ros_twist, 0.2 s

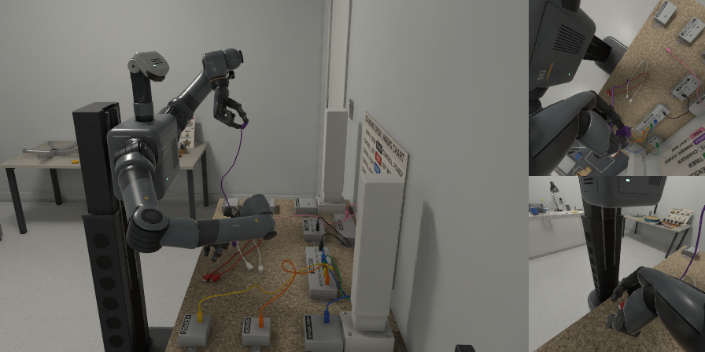R 298 -245 134, -40 -35 -85, -53 84 -10, 11, tips 17 27 123, 25 66 125, 6 44 75, -13 40 66. L 381 -9 501, 77 -34 -53, 58 4 81, 4, tips 17 -31 123, 24 -58 125, 6 -45 64, -14 -43 56. Base. Camera 497 -1399 808, -3 94 -34, 100 3 0

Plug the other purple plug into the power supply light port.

right_twist: {linear: {x: 0.000, y: 0.000, z: 0.000}, angular: {x: 0.00, y: 0.00, z: 0.00}}
right_gripper: {position: 0.011}
right_thumb: {thumb_x: 0.000, thumb_y: 0.000, thumb_z: 0.000}
right_index: {index_x: 0.000, index_y: 0.000, index_z: 0.000}
right_middle: {middle_x: 0.000, middle_y: 0.000, middle_z: 0.000}
right_ring: {ring_x: 0.000, ring_y: 0.000, ring_z: 0.000}
left_twist: {linear: {x: 0.152, y: 0.031, z: -0.047}, angular: {x: 0.13, y: -0.33, z: 0.15}}
left_gripper: {position: 0.000}
left_thumb: {thumb_x: 0.004, thumb_y: -0.014, thumb_z: -0.002}
left_index: {index_x: 0.000, index_y: 0.010, index_z: -0.005}
left_middle: {middle_x: 0.000, middle_y: 0.000, middle_z: 0.000}
left_ring: {ring_x: 0.000, ring_y: 0.000, ring_z: 0.000}
cmd_vel: {linear: {x: 0.000, y: 0.000}, angular: {z: 0.00}}
